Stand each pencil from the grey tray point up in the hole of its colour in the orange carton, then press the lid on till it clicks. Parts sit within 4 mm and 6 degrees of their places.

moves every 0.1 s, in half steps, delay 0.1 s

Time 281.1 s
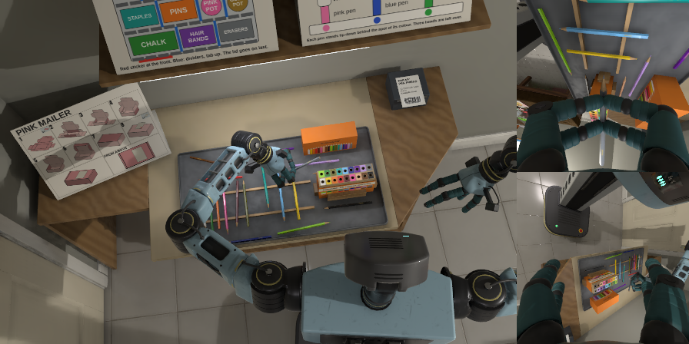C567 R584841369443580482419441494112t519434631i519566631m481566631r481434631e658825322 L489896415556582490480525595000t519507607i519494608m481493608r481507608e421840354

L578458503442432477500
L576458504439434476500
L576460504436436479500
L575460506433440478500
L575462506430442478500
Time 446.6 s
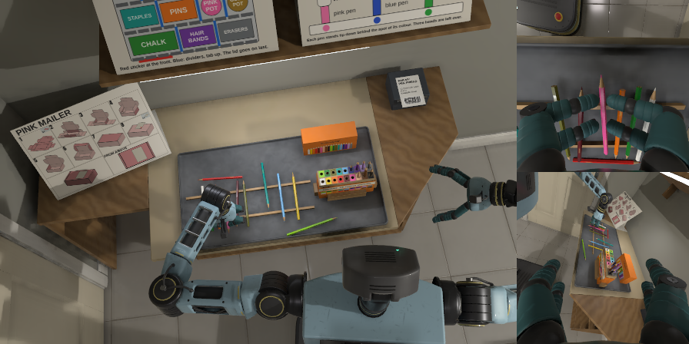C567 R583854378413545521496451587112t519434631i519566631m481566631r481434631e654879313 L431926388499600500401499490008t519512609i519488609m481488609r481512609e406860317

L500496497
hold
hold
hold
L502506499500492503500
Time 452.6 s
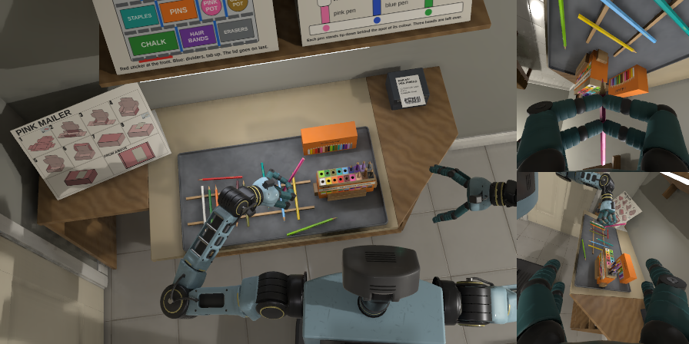C567 R583854378413545521496451587112t519434631i519566631m481566631r481434631e654879313 L486887402566562543447498585000t519506607i519493608m481493608r481507608e410876317

L575464515576554510500
L571466516578552513500
L565470516579550515500t500496497r500493495
L561472514581548516500
L560472512581544516500t500495498i500510493m500506496r500491493
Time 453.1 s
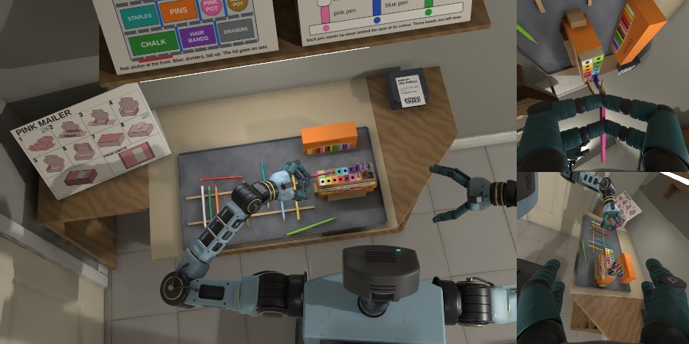C567 R583854378413545521496451587112t519434631i519566631m481566631r481434631e654879313 L501880406577545544483448583000t519506607i519493609m481496606r481507608e411875324

L560474512583542517500
L557476512585540518500
L556478510586540520500
L553478507586538520500t500495497i500511491m500507496
L550478507589536520500
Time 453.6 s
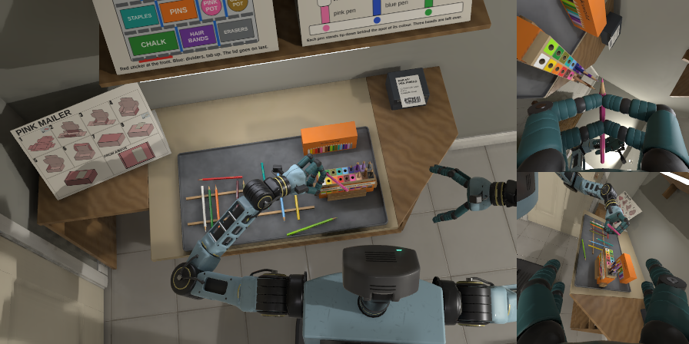C567 R583854378413545521496451587112t519434631i519566631m481566631r481434631e654879313 L513875408585530543512409541000t519506608i519493610m481496606r481506608e416884332

L547480509589532520500
L545482509589530520500
L543484510590528519500
L542486508590528519500
L539488508590526519500i500512490m500507495
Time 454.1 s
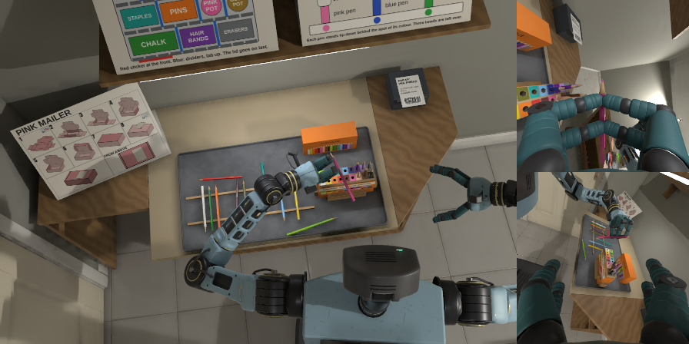C567 R583854378413545521496451587112t519434631i519566631m481566631r481434631e654879313 L523871410591518538528407476000t519506608i519492610m481496607r481506608e424891338

L536488508592524518500
L533490507593522516500
L532492506593520516500
L529498505593518516500
L526500505593516516500
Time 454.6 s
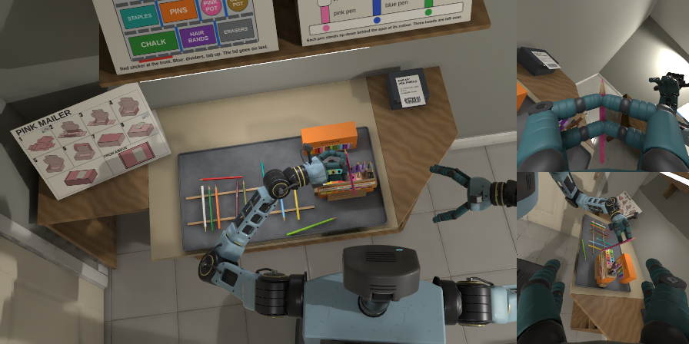C567 R583854378413545521496451587112t519434631i519566631m481566631r481434631e654879313 L530870412595507531530446421000t519506608i519493610m481496607r481506608e432898342

L522502503588514513500
L517504502580512512500
L514510502562510508500
L513518500545506506500t500495497i500512488
L509516498525504503500
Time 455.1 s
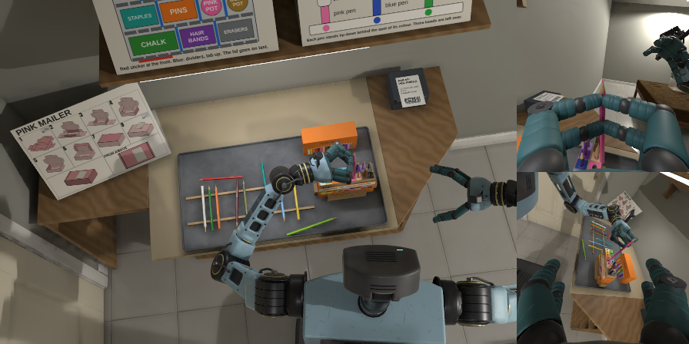C567 R583854378413545521496451587112t519434631i519566631m481566631r481434631e654879313 L534871412597500525525495403000t519506608i519493610m481496607r481506608e440903342

hold
L500504497504500502500
hold
hold
hold
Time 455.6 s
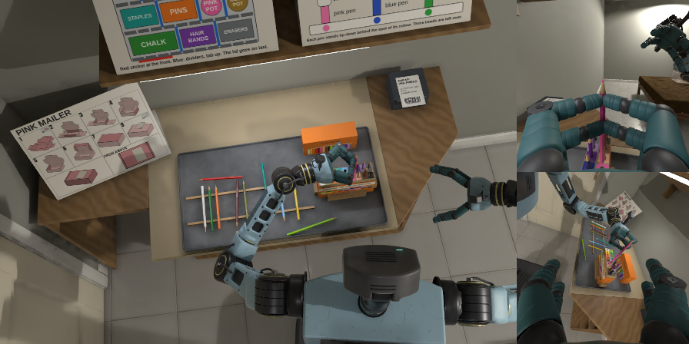C567 R583854378413544521496451587112t519434631i519566631m481566631r481434631e654879313 L535873412597500524524500403000t519507609i519493609m481496607r481506608e440903342

hold
Li500511491
L497498500
hold
Lt500493495i500509493
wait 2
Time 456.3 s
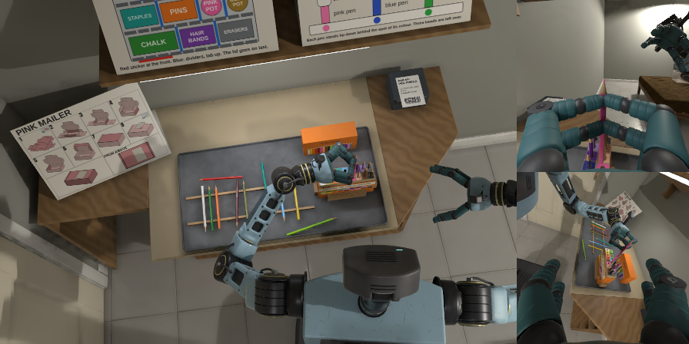C567 R583854378413544521496451587112t519434631i519566631m481566631r481434631e654879313 L534873413597500524524500403000t519507610i519494607m481496607r481506608e440903342

L494504495
L491510492
L491512492
L495510494
Lt500492493i500509494
hold
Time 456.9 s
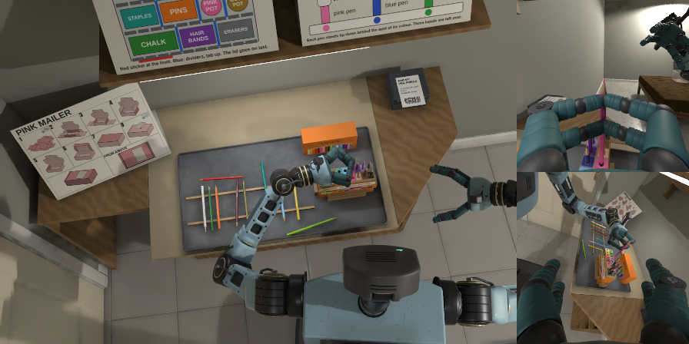C567 R583854378413544521496451587112t519434631i519566631m481566631r481434631e654879313 L533875412597500524524500403000t519507610i519494607m481496607r481506608e440904340

hold
L498500497
hold
hold
L499506498
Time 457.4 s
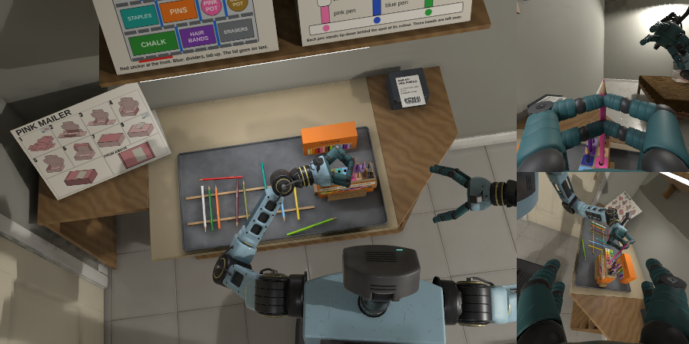C567 R583854378413544521496451587112t519434631i519566631m481566631r481434631e654879313 L533875411597500524524500403000t519507610i519494608m481496607r481506608e440904340

L502512499
L502518499
L502522499i500509494
L503530500
L504540502500500503500
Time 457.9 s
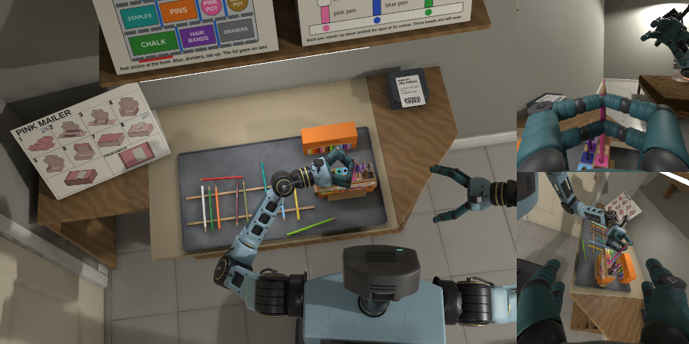C567 R583854378413544521496451587112t519434631i519566631m481566631r481434631e654879313 L534879412597500524524500403000t519507610i519494608m481496607r481506608e441905339

L502560503498500504500
L501574504496500505500
L500562503498500504500
hold
hold
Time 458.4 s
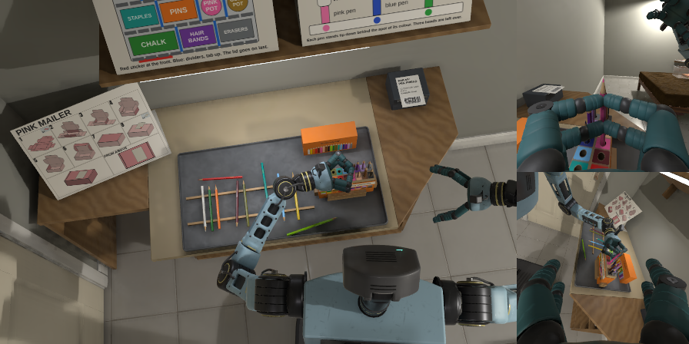C567 R583854378413545521496451587112t519434631i519566631m481566631r481434631e654879313 L534890413597503524524499403000t519507610i519494608m481496607r481506608e442907336

Lt500492493i500508495
hold
hold
Lt500496497i500505497m500504498r500495497
Lt500500501i500500499m500499500r500501500
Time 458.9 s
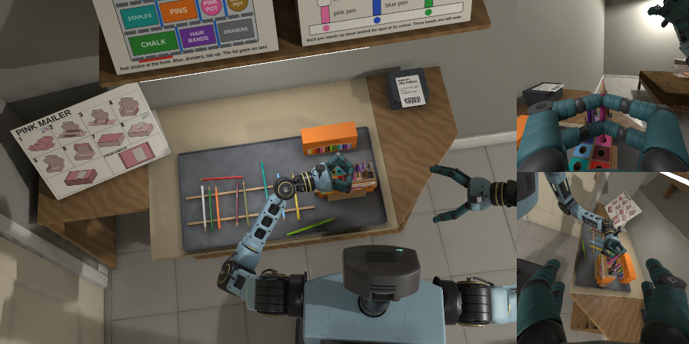C567 R583854378413544521496451587112t519434631i519566631m481566631r481434631e654879313 L534891413597503524524500403000t519507609i519493609m481496607r481506608e443907336

Lt500503501i500498499m500498500r500502500
Lt500505500i500496499m500496499r500504499
Li500496500m500495501r500503500
Li500497500r500503500
Lm500497502r500502501
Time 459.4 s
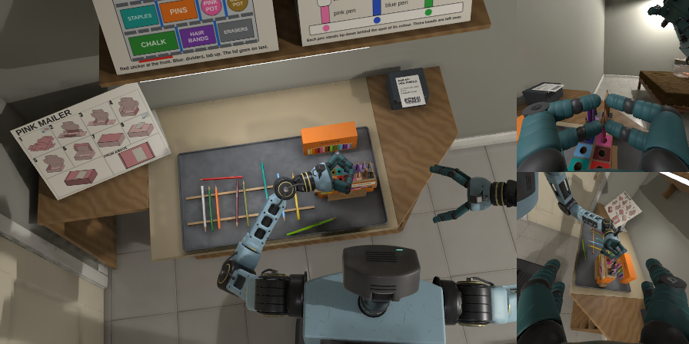C567 R583854378413544521496451587112t519434631i519566631m481566631r481434631e654879313 L534891413597503524524500403006t519512610i519489609m481490607r481511608e443907336

hold
L498498497m500498501
L495498496
L484490492493502500500
L467474490478502501500
